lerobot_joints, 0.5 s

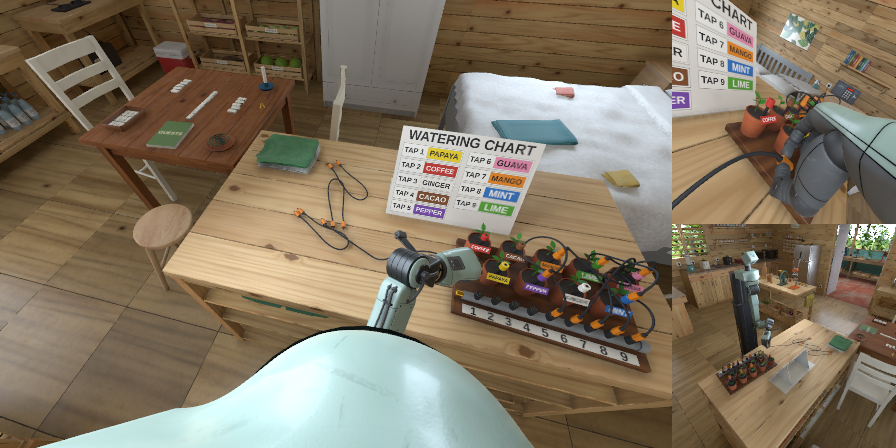R joints 11 -2 127 -38 -82 47, 525 -210 904, 27 -23 -94, 38 -87 32, 1, tips 23 41 129, 25 68 131, 8 55 76, -13 52 67. Torso joints 602. Base. Camera 102 18 1575, 59 15 -79, 25 -97 0
{"j1.pos": 10.7, "j2.pos": -1.7, "j3.pos": 127.5, "j4.pos": -37.9, "j5.pos": -82.3, "j6.pos": 47.1, "grip.pos": 1, "thumb_x.pos": 22.9, "thumb_y.pos": 40.8, "thumb_z.pos": 128.8, "index_x.pos": 25.0, "index_y.pos": 67.9, "index_z.pos": 130.7, "middle_x.pos": 8.3, "middle_y.pos": 54.6, "middle_z.pos": 75.6, "ring_x.pos": -13.5, "ring_y.pos": 52.1, "ring_z.pos": 66.8, "t1.pos": 602.1, "forward.pos": 0.0, "left.pos": 0.0, "turn_left.pos": 0.0}

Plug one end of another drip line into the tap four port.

{"j1.pos": 8.8, "j2.pos": -3.7, "j3.pos": 129.3, "j4.pos": -44.2, "j5.pos": -84.3, "j6.pos": 65.7, "grip.pos": 0, "thumb_x.pos": 25.2, "thumb_y.pos": 52.0, "thumb_z.pos": 123.8, "index_x.pos": 26.6, "index_y.pos": 58.0, "index_z.pos": 125.7, "middle_x.pos": 8.4, "middle_y.pos": 54.8, "middle_z.pos": 75.3, "ring_x.pos": -13.4, "ring_y.pos": 51.4, "ring_z.pos": 67.2, "t1.pos": 602.1, "forward.pos": 0.0, "left.pos": 0.0, "turn_left.pos": 0.0}
